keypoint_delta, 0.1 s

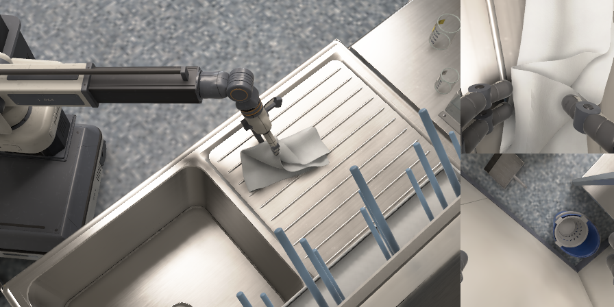R -846 1395 255, 0 100 0, 100 0 -9, 126, tips 0 -75 146, 12 74 147, -12 74 147. L 104 1485 703, 34 91 -23, 45 -37 -81, 45, tips 0 32 145, 12 -30 146, -12 -30 147. Camera 2418, 0 91 41, 100 0 0

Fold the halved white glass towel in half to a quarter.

R500500500500500500500500500 L503491485501508515495500526t500501500i500500500m500500500
